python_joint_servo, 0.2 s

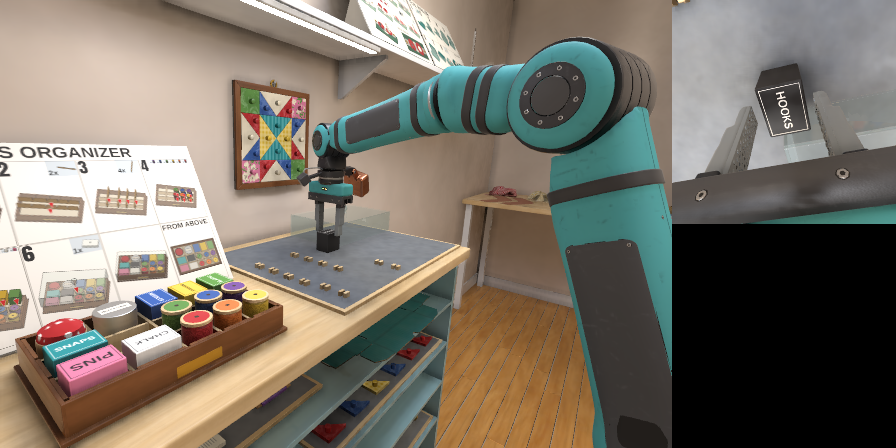R joints 42 16 84 0 79 70, 631 -505 914, 0 0 -100, 93 -36 0, 52. Camera 365 355 1136, 27 -94 -22, -96 -28 4
arm.servo_j([0.727, 0.284, 1.473, 0.004, 1.377, 1.215])
arm.gripper.move(0.052)

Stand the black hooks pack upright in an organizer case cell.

arm.servo_j([0.727, 0.288, 1.466, 0.003, 1.390, 1.223])
arm.gripper.move(0.033)
